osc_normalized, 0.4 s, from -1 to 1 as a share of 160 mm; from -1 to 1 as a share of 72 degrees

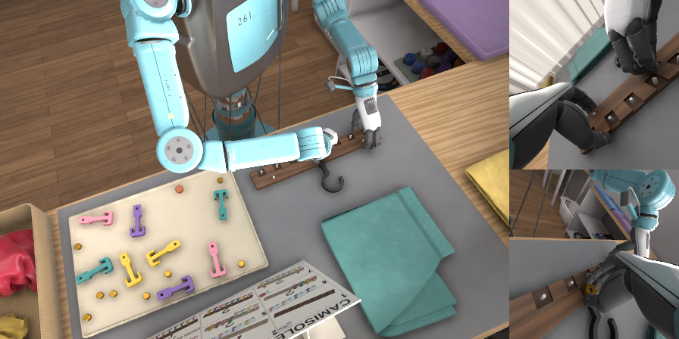R 433 -94 30, 0 -1 -100, 1 100 -1, 16, tips 13 30 124, 25 61 125, 7 62 125. L 487 42 17, 0 -1 -100, -88 47 0, 50, tips 16 -15 124, 20 -79 125, 5 -79 126. Base. Camera 651 -587 880, -34 35 -87, 77 63 -5

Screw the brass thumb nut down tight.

[0.002, 0.006, 0.001, 0.001, 0.003, -0.589, 0.97, 0.011, 0.002, 0.000, 0.000, 0.000, 0.000, 0.000, 0.000, 0.000, 0.000, 0.000, 0.000, 0.000, 0.000, 0.000, 0.27, 0.000, 0.000, 0.000, 0.000, 0.000, 0.000, 0.000, 0.000, 0.000, 0.000, 0.000, 0.000]
